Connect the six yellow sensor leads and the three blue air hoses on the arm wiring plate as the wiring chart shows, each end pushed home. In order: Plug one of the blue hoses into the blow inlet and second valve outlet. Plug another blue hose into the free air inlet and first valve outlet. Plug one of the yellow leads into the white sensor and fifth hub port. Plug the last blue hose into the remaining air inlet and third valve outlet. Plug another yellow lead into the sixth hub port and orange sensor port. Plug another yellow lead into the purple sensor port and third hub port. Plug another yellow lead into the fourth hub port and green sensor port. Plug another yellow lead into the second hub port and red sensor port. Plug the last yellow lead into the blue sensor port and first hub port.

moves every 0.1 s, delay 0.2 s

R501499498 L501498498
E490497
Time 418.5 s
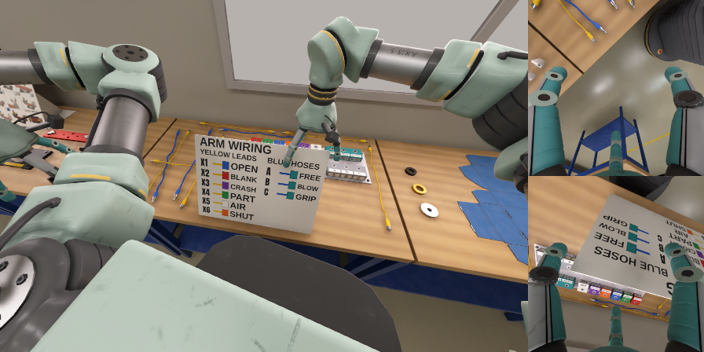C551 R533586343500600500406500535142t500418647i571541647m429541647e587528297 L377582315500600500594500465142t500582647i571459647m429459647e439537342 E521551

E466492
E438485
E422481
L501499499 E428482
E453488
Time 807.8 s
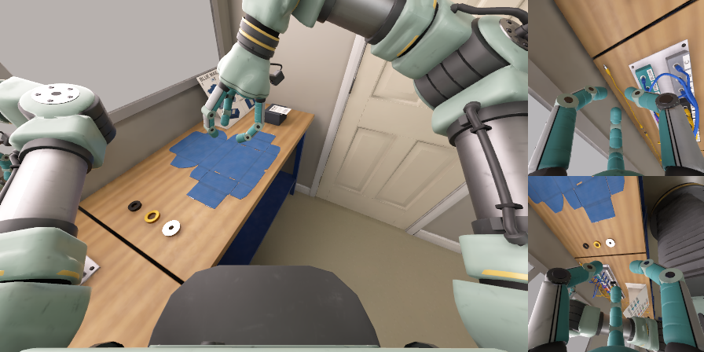C546 R482549331458591497526509404045t500470646i527516646m474515647e570517315 L341581320481598509588521457030t500523646i520489646m480488646e419537317 E500546

hold
hold
hold
hold
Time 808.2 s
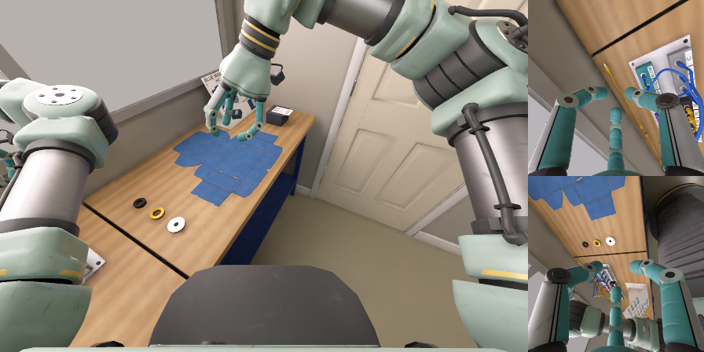C546 R484550333458591497526509404045t500470646i527516646m474515647e572518316 L342581322481598509588521457030t500523646i520489646m480488646e421538319 E500546

hold
hold
hold
hold
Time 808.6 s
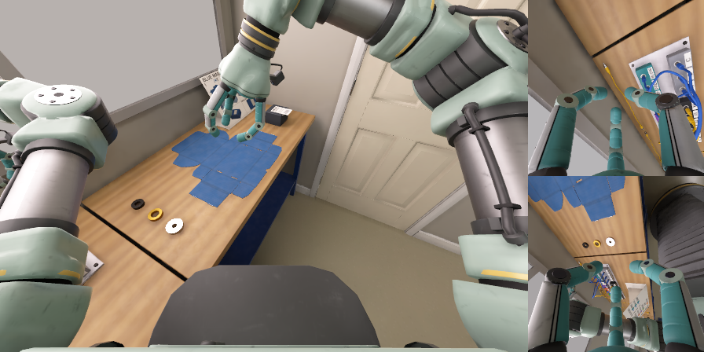C546 R483549332459591497526509404045t500470646i527516646m474515647e572518317 L341581322482598509588521457030t500523646i520489646m480488646e421538319 E500546

hold
L499504500
L496512500
L491526503
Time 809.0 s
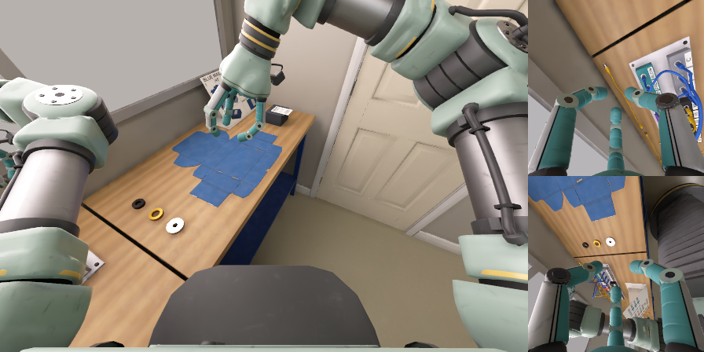C546 R483550333458591497526509404045t500470646i527516646m474515647e572518316 L342581322482598509588521457030t500523646i520489646m480488646e421538319 E500546

L486538506
L482551509
R501499500 L479561511
L477567512
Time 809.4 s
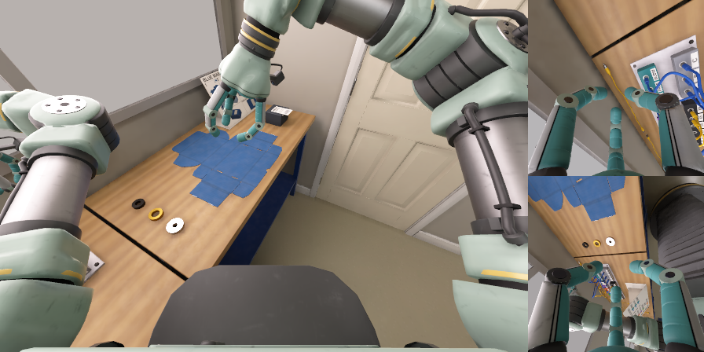C546 R483550333458591497526509404045t500470646i527516646m474515647e572518317 L338590324482598509588520457030t500523646i520489646m480488646e417547319 E500546

L476568512e477553487
R501498499 L478564511
L481556510501500501500
L485543507
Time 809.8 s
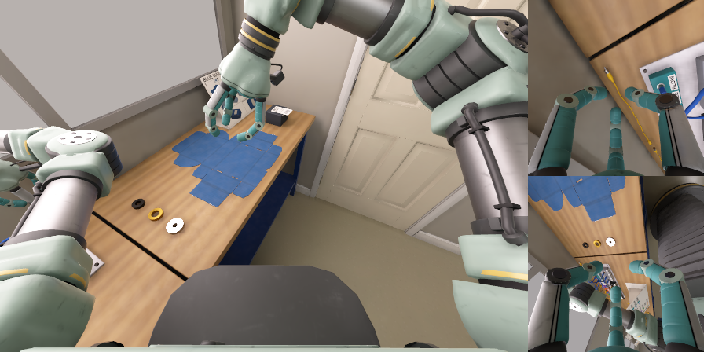C546 R483550333458591497526509404045t500470646i527516646m474515647e572518316 L331610328482598509588520457030t500523646i520489646m480488646e410563316 E500546

L490531505
L495517502
L498508500
hold
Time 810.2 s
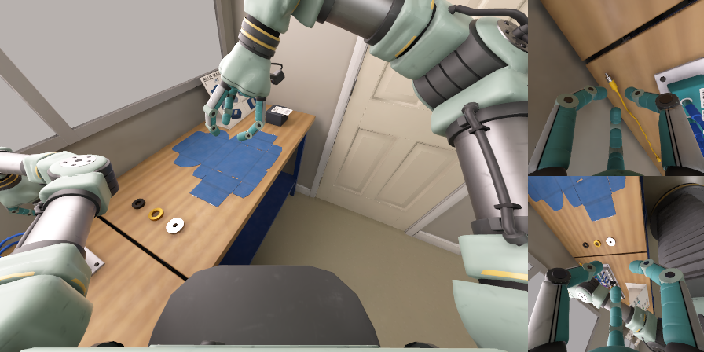C546 R483549333459591497526509404045t500470646i527516646m474515647e572518316 L326624330482598509588520457030t500523646i520489646m480488646e406571312 E500546

hold
L501498499
hold
hold
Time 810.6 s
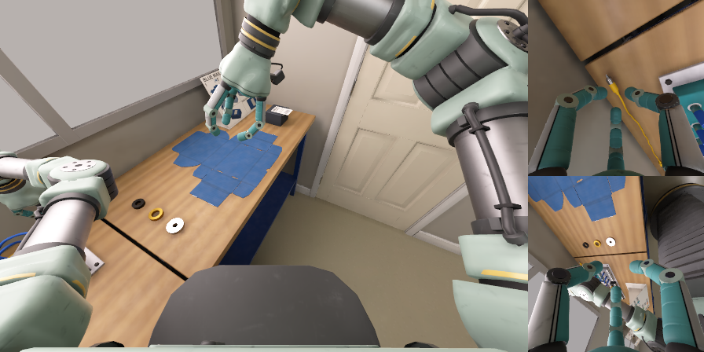C546 R483549333458591497526509404045t500470646i527516646m474515647e572518316 L326626331481598509588521457030t500523646i520489646m480488646e406572312 E500546

hold
hold
L502497499
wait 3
L499501500
L497505502500501500500
L492512503
L489518505500502500500
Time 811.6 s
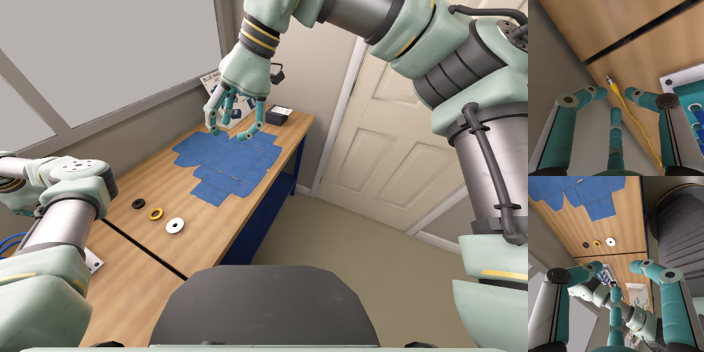C546 R483549333458591497526509404045t500470646i527516646m474515647e572518316 L325627331481598509588521457030t500523646i520489646m480488646e405572312 E500546

L487523506500502500500
L488525506500503500500
L491523504
L495519502
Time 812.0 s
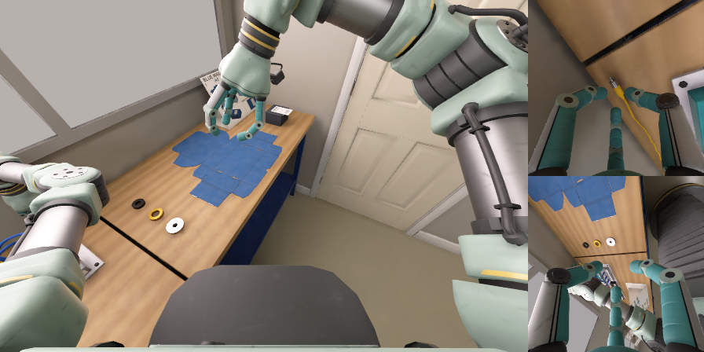C546 R483549333458591497526509404045t500470646i527516646m474515647e572518316 L321633333482598509587520455030t500523646i520489646m480488646e400575307 E500546

L498513500
L501508500
L501504499
hold
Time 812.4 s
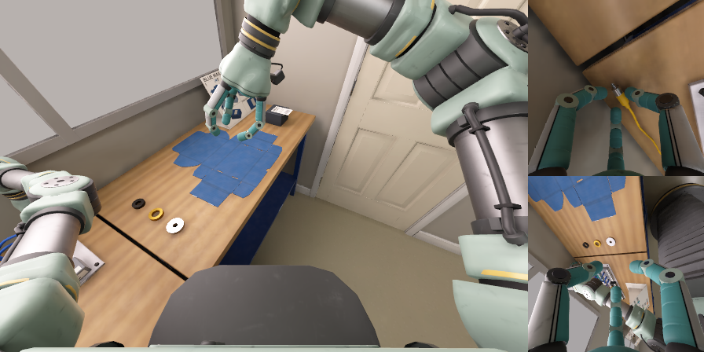C546 R483549333458591497526509404045t500470646i527516646m474515647e572518316 L320639334482598509586520454030t500523646i520489646m480488646e397577305 E500546

hold
Lt500497500i497502500m503502500
R500499499 Li496502500
Lt500496500i496502500m504502500
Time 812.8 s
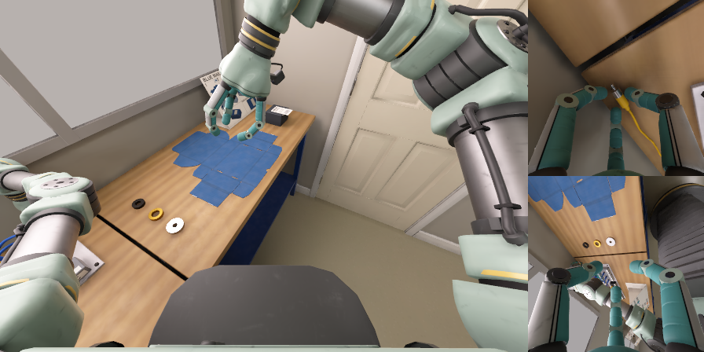C546 R483549333458591497526509404045t500470646i527516646m474515647e572518317 L320639334482598510586520454029t500522646i520489646m480488646e396578305 E500546

Lt500499500i497501499m502502499
Lt500492497i489507494m511507494
Lt500484492i479512487m521512487
Lt500479489i475515483m525514483
